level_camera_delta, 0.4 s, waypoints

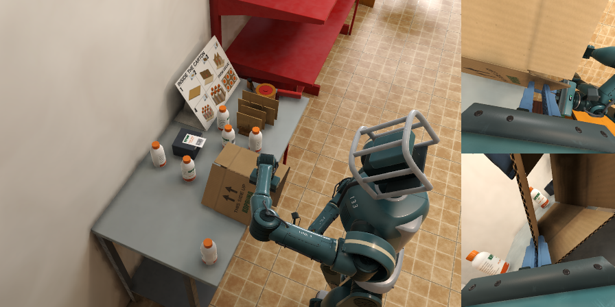R 102 1530 870, -86 6 50, 44 58 69, 3. L 117 1420 932, 0 100 -1, 90 0 -44, 17. Base. Camera 2432, -1 78 63, 100 1 0

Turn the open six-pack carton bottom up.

R501501500495499503497 L505509510501500500500 B500500500
